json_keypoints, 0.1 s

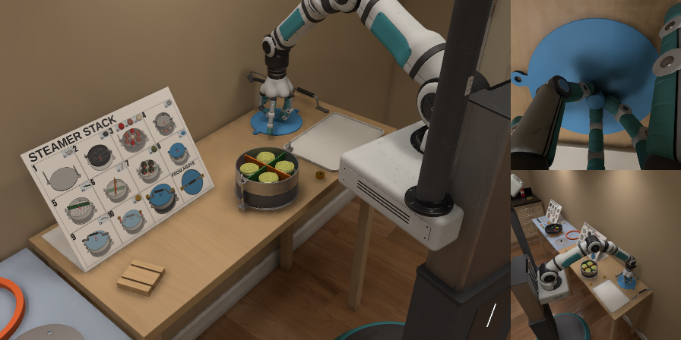R 704 -4 900, 0 0 -100, -49 -87 0, 18, tips 0 -17 146, 103 -34 138, 10 13 146, -9 14 147, -102 -33 139. Base. Camera -522 874 1763, 68 -44 -58, -55 -83 -2
{"arm": {"points": [704.5, -3.4, 1020.4, 713.2, 12.7, 900.3, 694.7, -20.1, 900.5], "thumb": [0.0, -17.3, 146.4], "index": [103.1, -33.6, 137.6], "middle": [9.9, 13.4, 146.2], "ring": [-9.3, 13.5, 146.6], "little": [-101.8, -33.4, 138.6]}, "base": [0.0, 0.0, 0.000]}

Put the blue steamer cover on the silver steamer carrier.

{"arm": {"points": [700.0, -0.1, 1033.9, 705.1, 9.4, 913.8, 694.0, -10.4, 913.9], "thumb": [0.0, -0.7, 136.9], "index": [100.2, -32.6, 140.1], "middle": [2.1, 2.2, 138.7], "ring": [-0.3, 0.2, 138.1], "little": [-101.0, -33.2, 139.1]}, "base": [-0.1, 0.1, 0.000]}
